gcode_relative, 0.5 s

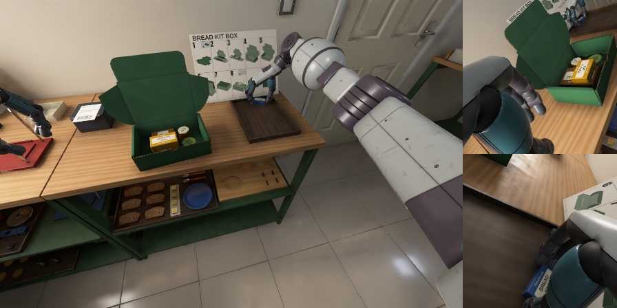R 960 -332 878, 0 0 -100, 23 97 0, 51, tips 22 22 153, 30 94 155, 6 93 154. L 628 361 1057, 13 -11 -98, -76 63 -18, 36, tips 21 -30 153, 30 -87 154, 6 -86 154. Base. Camera 232 -18 1325, 67 -16 -73, -23 -97 0

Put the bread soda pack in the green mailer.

T1 G91 G1 X-1.3 Y-1.4 Z13.1 A0.0 B0.0 C0.0 S29.9
T1 M100 (thumb) -0.6 2.7 -0.8
T1 M100 (middle) 0.8 -2.2 -0.5
T2 G91 G1 X0.0 Y0.0 Z0.0 A0.0 B0.0 C0.0 S36.7
